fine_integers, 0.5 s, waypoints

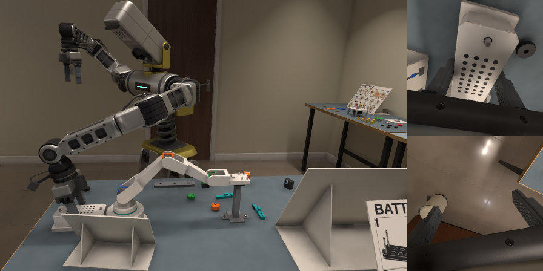R 292 -279 382, 0 0 -100, 0 100 0, 110. L 502 251 39, -21 16 -97, -61 -79 0, 58. Base. Camera 767 1010 513, -69 -67 -28, -70 71 4
29216,-27872,38193,30,31410,6,11000,50198,25105,3883,-28719,9739,3819,5833,0,0,0

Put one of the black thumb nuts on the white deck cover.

29259,-27827,38204,35,31417,12,11000,50583,24774,5566,-28697,9700,3831,7356,-8,-2,3
